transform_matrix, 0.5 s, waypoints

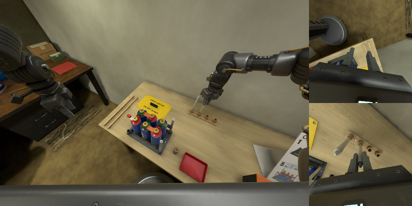R 568 -345 153, 0 0 -100, 24 -97 0, 13. L 404 370 298, 0 0 -100, 92 38 0, 37. Base. Camera 128 -1 674, 65 -1 -76, -1 -100 0
right matrix: 0.971 0.237 -0.001 0.568 0.237 -0.971 -0.005 -0.345 -0.002 0.005 -1.000 0.153; gripper: 0.013
left matrix: -0.383 0.924 -0.004 0.404 0.924 0.383 0.005 0.370 0.006 -0.002 -1.000 0.298; gripper: 0.037
base: 0.000 0.000 0.000

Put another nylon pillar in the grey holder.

right matrix: 0.956 0.292 -0.001 0.564 0.292 -0.956 -0.006 -0.332 -0.002 0.005 -1.000 0.191; gripper: 0.000
left matrix: -0.383 0.924 -0.004 0.404 0.924 0.383 0.004 0.371 0.006 -0.002 -1.000 0.298
